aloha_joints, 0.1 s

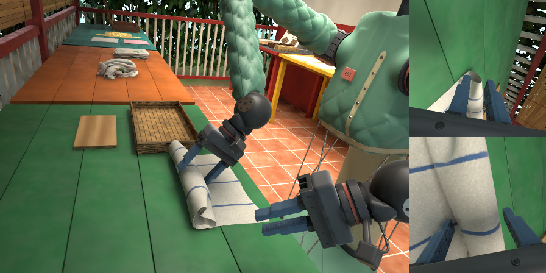R joints 115 -3 -128 97 -110 57 23, 790 204 839, 60 -2 -80, 80 -3 60, 73. L joints 66 85 -74 118 80 -27 -85, 744 454 904, 72 -43 -54, 47 -28 84, 22. Torso joints 555. Camera 986 750 1226, -32 -84 -44, -95 31 11
[1.148, 1.483, -1.286, 2.062, 1.388, -0.469, -1.476, 0.20, 2.010, -0.049, -2.240, 1.700, -1.914, 0.986, 0.394, 0.67, 0.555]

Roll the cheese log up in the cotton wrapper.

[1.148, 1.483, -1.286, 2.062, 1.388, -0.469, -1.476, 0.20, 2.009, -0.045, -2.237, 1.697, -1.902, 0.983, 0.379, 0.66, 0.555]
